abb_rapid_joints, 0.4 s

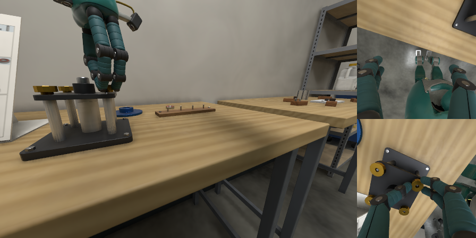R joints 139 63 -96 114 -64 79 63, 429 -104 110, 0 0 -100, -98 -21 0, 16, tips 0 -17 146, 12 16 147, -12 16 147. L joints 121 72 -54 129 -57 102 1, 331 149 179, 0 0 -100, 0 -100 0, 126, tips 0 75 145, 12 -74 147, -12 -74 147. Torso joints 404. Base. Camera 170 -60 101, 74 -62 -26, -65 -76 0
T_ROB_R: MoveAbsJ [139.1,63.2,-96.2,114.0,-64.2,79.1,62.6], vmax, fine, tool0;
T_ROB_R: g_MoveTo 16.2;
T_ROB_R: Set_thumb [0.0,-17.2,145.5];
T_ROB_R: Set_index [11.5,15.7,146.7];
T_ROB_R: Set_middle [-11.5,16.5,146.6];
T_ROB_L: MoveAbsJ [120.5,72.1,-54.3,129.2,-57.5,102.1,0.9], vmax, fine, tool0;
T_ROB_L: g_MoveTo 126.1;
T_ROB_L: Set_thumb [0.0,75.1,145.4];
T_ROB_L: Set_index [11.5,-74.1,146.5];
T_ROB_L: Set_middle [-11.5,-74.1,146.5];
Set_torso [404.1];
Set_base [0.0,0.0,0.0];

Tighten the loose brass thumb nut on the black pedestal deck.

T_ROB_R: MoveAbsJ [144.5,62.6,-103.5,114.2,-61.4,75.0,115.4], vmax, fine, tool0;
T_ROB_R: g_MoveTo 1.3;
T_ROB_R: Set_thumb [0.0,-4.0,140.3];
T_ROB_R: Set_index [11.5,6.8,143.5];
T_ROB_R: Set_middle [-11.5,7.8,144.0];
T_ROB_L: MoveAbsJ [120.2,72.1,-54.4,129.3,-57.6,102.0,0.8], vmax, fine, tool0;
Set_torso [405.2];
Set_base [0.0,-0.1,0.0];
